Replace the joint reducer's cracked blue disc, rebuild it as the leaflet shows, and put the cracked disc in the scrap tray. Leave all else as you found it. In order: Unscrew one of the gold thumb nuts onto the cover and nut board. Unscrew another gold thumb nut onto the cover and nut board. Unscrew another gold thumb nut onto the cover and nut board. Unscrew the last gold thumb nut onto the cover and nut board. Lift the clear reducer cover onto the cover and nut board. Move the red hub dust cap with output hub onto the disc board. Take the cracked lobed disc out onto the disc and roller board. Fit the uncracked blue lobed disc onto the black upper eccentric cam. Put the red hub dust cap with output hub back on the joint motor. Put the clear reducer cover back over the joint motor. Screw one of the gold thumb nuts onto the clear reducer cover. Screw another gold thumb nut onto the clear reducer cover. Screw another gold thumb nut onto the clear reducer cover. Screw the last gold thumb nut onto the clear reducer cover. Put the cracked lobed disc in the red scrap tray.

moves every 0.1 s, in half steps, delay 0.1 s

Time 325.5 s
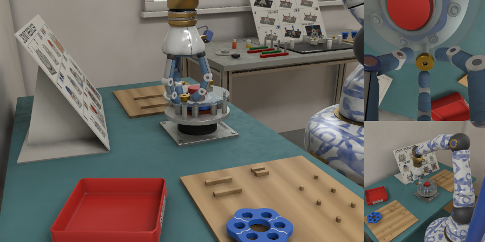C521 R500563455500600500547500412034t500475647i521512646m478513646e571467477

R499500503500380500500
R500498500500382500500
R500500500500392500500
R500500500501432502500
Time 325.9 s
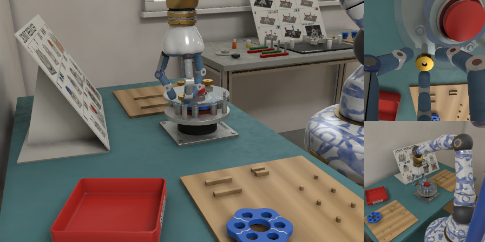C521 R500563455500600500598499480034t500475647i521512646m478513646e569469484

hold
R500498500500498500500
hold
R500500500
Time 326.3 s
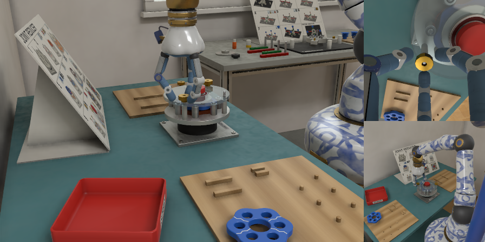C521 R500563455500600500599500511034t500475647i521512646m478513646e569469486

R500500500500500500500t500503500i498499500m502499500
R500500500t500506500i496498500m504498500
hold
Rt500506500i496497500m504498500
